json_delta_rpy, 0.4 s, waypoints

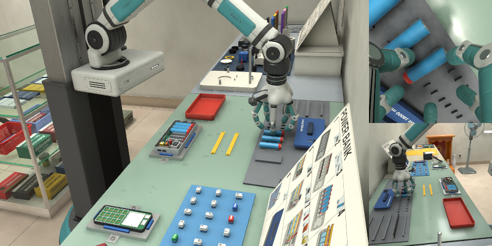R 678 39 803, -2 9 -100, -16 98 9, 67, tips 0 -42 146, 40 -13 147, 24 34 146, -24 34 147, -40 -13 147. Base. Camera 972 -1015 1343, -46 77 -44, 87 48 -7

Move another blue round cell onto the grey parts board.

{"arm": {"position": {"x": -6.8, "y": -2.2, "z": 15.2}, "rotation": {"roll": -0.2, "pitch": -0.1, "yaw": -0.8}, "grip": 0.38, "thumb": {"thumb_x": 0.0, "thumb_y": 5.0, "thumb_z": -1.0}, "index": {"index_x": -8.1, "index_y": 2.5, "index_z": -2.5}, "middle": {"middle_x": -4.0, "middle_y": -6.0, "middle_z": -1.5}, "ring": {"ring_x": 5.0, "ring_y": -7.1, "ring_z": -2.5}, "little": {"little_x": 8.0, "little_y": 2.5, "little_z": -2.5}}, "base": {"forward": 0.1, "left": 0.0, "turn_left": 0.0}}
